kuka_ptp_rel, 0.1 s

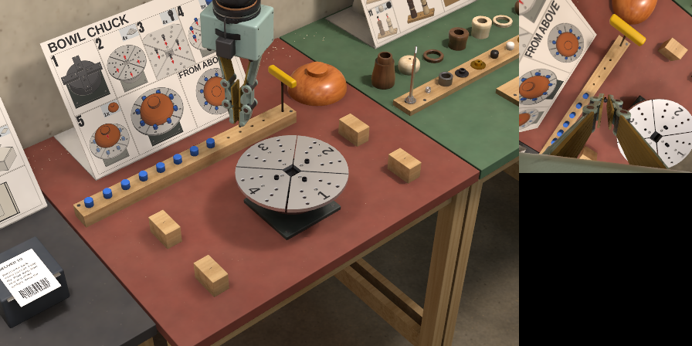R joints -27 43 98 0 37 -100, 754 367 129, 2 1 -100, -80 -60 -2, 8. Torso joints 155. Camera -531 977 1192, 67 -34 -65, -47 -88 -3

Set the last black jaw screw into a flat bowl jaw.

PTP_REL {A1 -0.48, A2 -1.01, A3 1.84, A4 -0.11, A5 -0.72, A6 -7.04}
GRIP(0.0)
